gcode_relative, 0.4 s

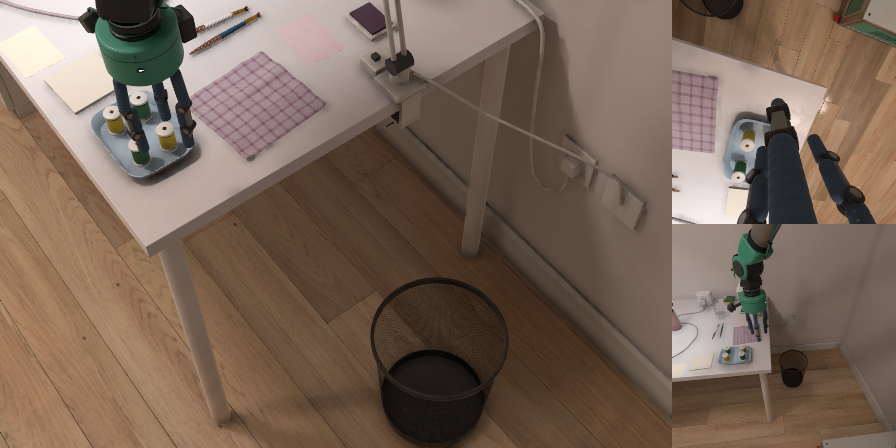R 570 544 905, 0 -1 -100, -49 -87 1, 56. Camera 260 -330 1935, 32 48 -82, 80 -59 -3

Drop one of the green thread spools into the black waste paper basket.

G91 G1 X-18.3 Y68.8 Z-37.4
